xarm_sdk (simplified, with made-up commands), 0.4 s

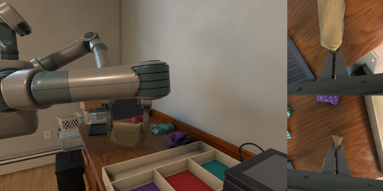R 587 -208 108, -3 2 -100, -56 -83 0, 3. L 439 -97 109, 2 -2 -100, -56 -83 0, 4. Base. Camera 158 -876 423, 52 84 -18, 85 -52 2
right.set_servo_cartesian([587.1, -208.1, 108.4, 179.8, 2.0, -34.4])
right.set_gripper_position(22)
left.set_servo_cartesian([439.1, -96.5, 108.8, 180.0, -1.5, -34.0])
left.set_gripper_position(26)
base.move(0.0, 0.0, 0.0)

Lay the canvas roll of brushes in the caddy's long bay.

right.set_servo_cartesian([608.2, -185.9, 109.3, 180.0, 2.0, -18.5])
right.set_gripper_position(7)
left.set_servo_cartesian([434.7, -118.3, 108.9, 179.7, -1.4, -18.5])
left.set_gripper_position(0)
